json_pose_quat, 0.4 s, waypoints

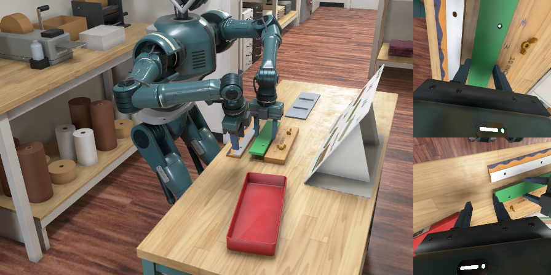R 438 -344 108, -5 31 -95, -15 94 31, 46. L 446 -151 41, 0 0 -100, 99 16 0, 49. Base. Camera 991 -1452 760, -46 76 -46, 86 50 -3
{"right": {"position": [0.438, -0.344, 0.108], "rotation": [0.013, 0.078, -0.984, -0.157], "gripper": 0.046}, "left": {"position": [0.446, -0.151, 0.041], "rotation": [0.000, -0.649, -0.761, -0.001], "gripper": 0.049}, "base": [0.000, 0.000, 0.000]}

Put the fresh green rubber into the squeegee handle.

{"right": {"position": [0.437, -0.344, 0.109]}, "left": {"position": [0.446, -0.151, 0.038], "gripper": 0.033}}
